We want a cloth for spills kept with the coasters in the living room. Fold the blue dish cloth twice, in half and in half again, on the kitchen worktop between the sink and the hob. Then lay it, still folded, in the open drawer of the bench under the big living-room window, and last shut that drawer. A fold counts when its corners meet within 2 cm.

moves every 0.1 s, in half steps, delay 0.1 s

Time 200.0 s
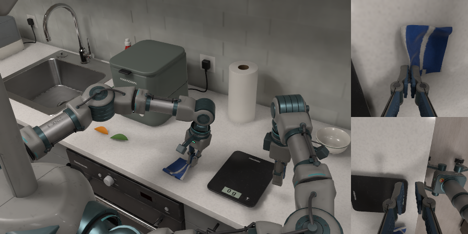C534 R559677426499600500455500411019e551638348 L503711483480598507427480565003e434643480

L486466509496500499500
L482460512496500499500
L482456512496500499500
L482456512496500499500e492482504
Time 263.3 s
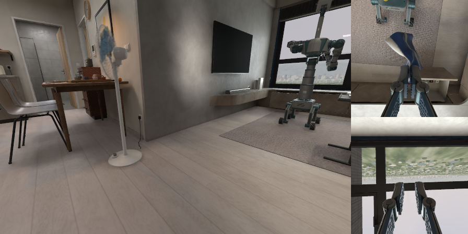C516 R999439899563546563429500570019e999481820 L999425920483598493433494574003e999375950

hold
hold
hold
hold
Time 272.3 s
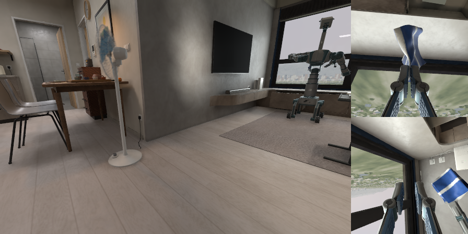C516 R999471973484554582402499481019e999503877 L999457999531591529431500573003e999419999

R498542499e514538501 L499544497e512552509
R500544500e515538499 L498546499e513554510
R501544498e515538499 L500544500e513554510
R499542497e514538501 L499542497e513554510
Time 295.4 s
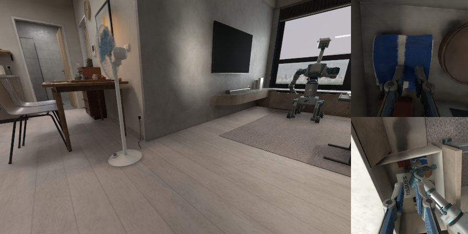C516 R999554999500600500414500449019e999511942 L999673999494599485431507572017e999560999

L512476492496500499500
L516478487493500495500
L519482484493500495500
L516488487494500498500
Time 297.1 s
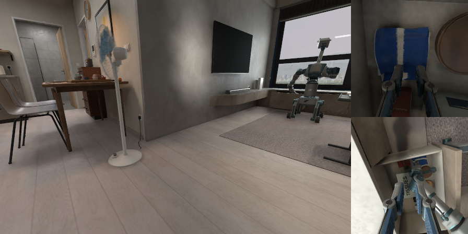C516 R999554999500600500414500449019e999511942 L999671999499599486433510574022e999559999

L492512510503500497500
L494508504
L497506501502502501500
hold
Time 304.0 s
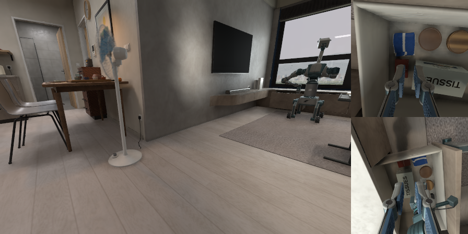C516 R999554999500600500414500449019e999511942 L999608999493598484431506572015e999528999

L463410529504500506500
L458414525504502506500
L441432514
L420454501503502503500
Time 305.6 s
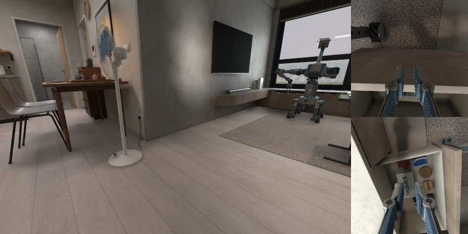C516 R999554999500600500414500449019e999511942 L999587999492599492435501576015e999486999

hold
hold
L499504497
hold
hold
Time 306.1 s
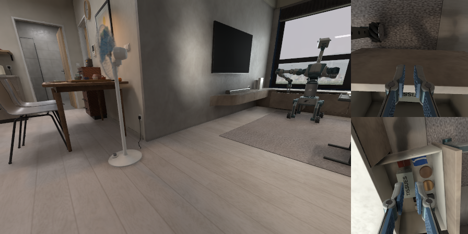C516 R999554999500600500414500449019e999511942 L999587999491599492435501576015e999486999

hold
L503518499504500495500
L504536501507500492500
L503554503511500487500
L507566505515498482500
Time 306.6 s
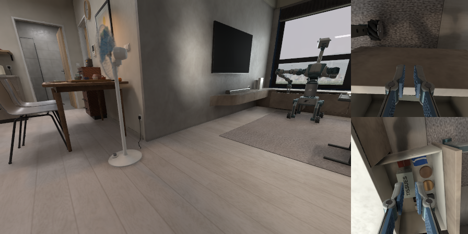C516 R999554999500600500414500449019e999511942 L999593999495600495435500576015e999489999

L513570510518498481500
L521562517518500481500
L537542527515500482500
L549522539512500485500
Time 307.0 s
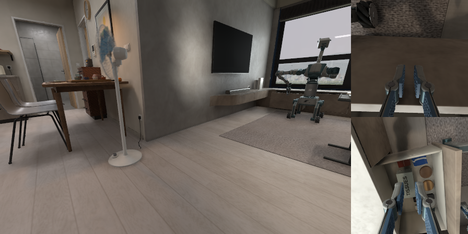C516 R999554999500600500414500449019e999511942 L999607999509599507435500576015e999498999

L555510545510500487500
L561508552512500485500
L558506548512500485500
L558502548515502484500
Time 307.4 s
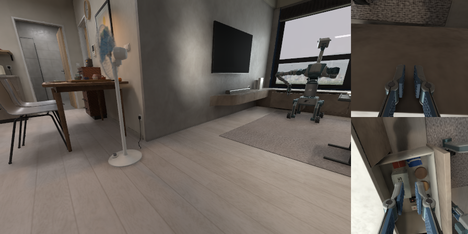C516 R999554999500600500414500449019e999511942 L999609999518597515435500576015e999503999

L560500549515502484500e522522511
L560498549512500485500e525516514
L560498549512500485500e524520511
L560498549512500485500
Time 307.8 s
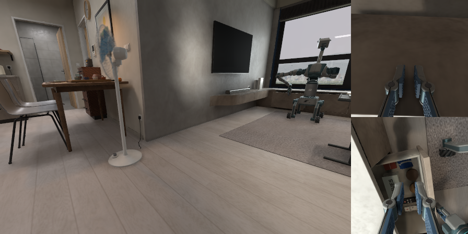C516 R999554999500600500414500449019e999511942 L999609999528593524435500576015e999508999

L560496549512500485500
L560496549512500485500
L560496549514500486500
L560496549514500486500
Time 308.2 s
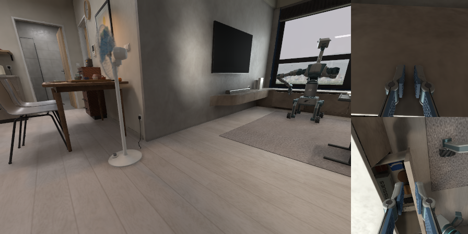C516 R999554999500600500414500449019e999511942 L999610999537587531435501576015e999514999

L560496549512500485500
L558496548512500485500
L552496542511500487500
L541496533510500491500e528516506
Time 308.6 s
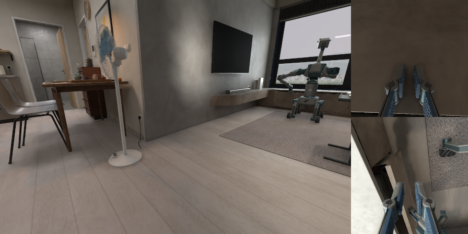C516 R999554999500600500414500449019e999511942 L999610999545580538435501576015e999519999

L530498522507500492500
L519498516
L510500508503500499500
hold
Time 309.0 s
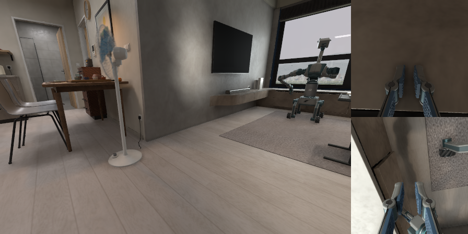C516 R999554999500600500414500449019e999511942 L999609999549577541435501576015e999521999

hold
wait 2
L502500501
L504500501
L504500501
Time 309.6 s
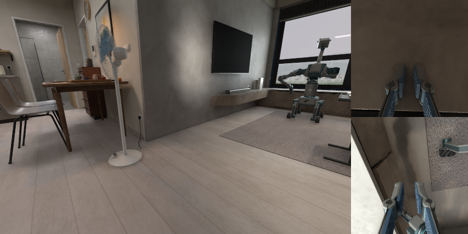C516 R999554999500600500414500449019e999511942 L999609999549577542435500576015e999521999

L504500501
L503500503
L505500504
hold
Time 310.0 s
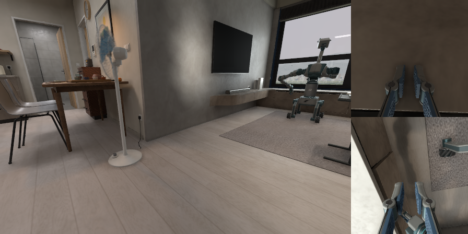C516 R999554999500600500414500449019e999511942 L999609999549577542435500576015e999522999

L504500501
L504500501
L503500503
L504500501
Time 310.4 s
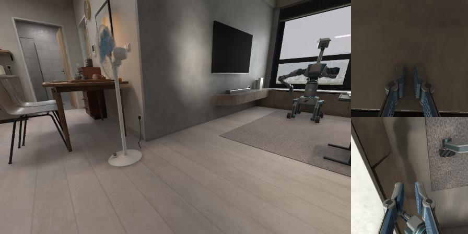C516 R999554999500600500414500449019e999511942 L999609999549577542435500576015e999522999

L504500501
L504500501
L504500501
L504500501
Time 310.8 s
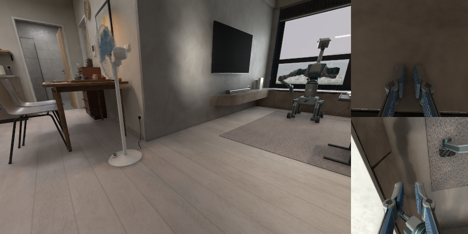C516 R999554999500600500414500449019e999511942 L999609999549577542435500576015e999522999

L503500503
L503500503
L504500501
L504500501
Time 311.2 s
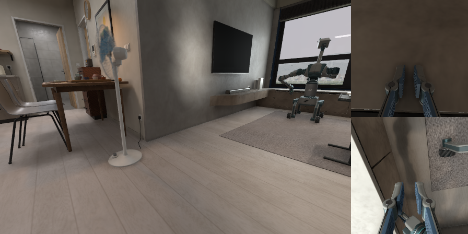C516 R999554999500600500414500449019e999511942 L999609999549577542435500576015e999522999

L504500501
L505500504
L507500505
L501500498500500500500
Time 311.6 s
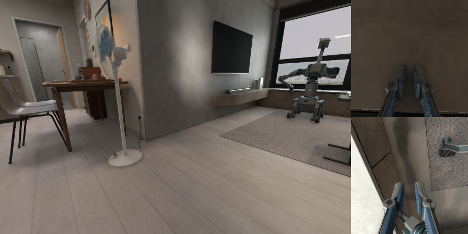C516 R999554999500600500414500449019e999511942 L999609999549577541435500576015e999522999

hold
hold
hold
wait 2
L487492489503502499540
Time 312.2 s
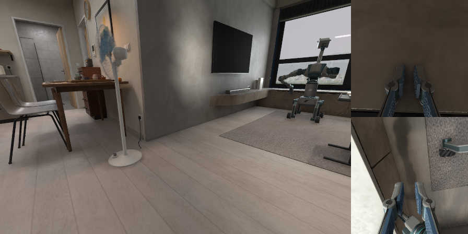C516 R999554999500600500414500449019e999511942 L999609999548577541435500576015e999522999

L475484477503502499540
L458476464500500500540
L452468458500500500536
L446466456500500500500
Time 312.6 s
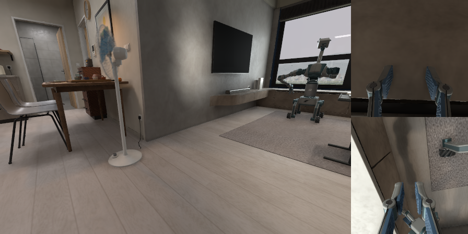C516 R999554999500600500414500449019e999511942 L999604999549576542435500576071e999517999

L448466456
L458472464
L470482473
L482492485
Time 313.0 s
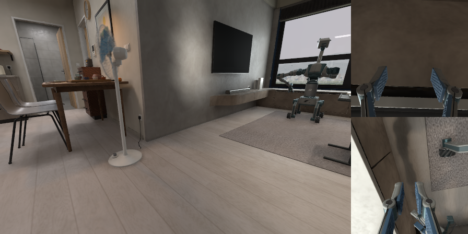C516 R999554999500600500414500449019e999511942 L999597999549576542435500576070e999509999

hold
hold
hold
hold
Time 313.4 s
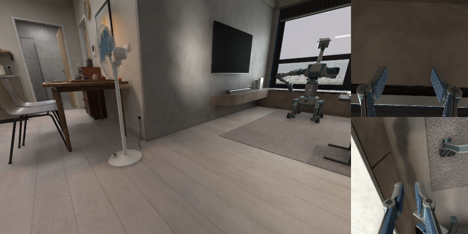C516 R999554999500600500414500449019e999511942 L999597999549576542435500576070e999509999

hold
hold
hold
hold
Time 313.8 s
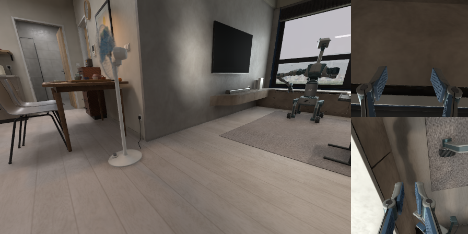C516 R999554999500600500414500449019e999511942 L999597999549576542435500576070e999509999

hold
hold
hold
hold
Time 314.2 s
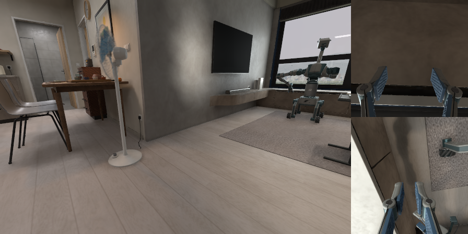C516 R999554999500600500414500449019e999511942 L999597999549576542435500576070e999509999

done
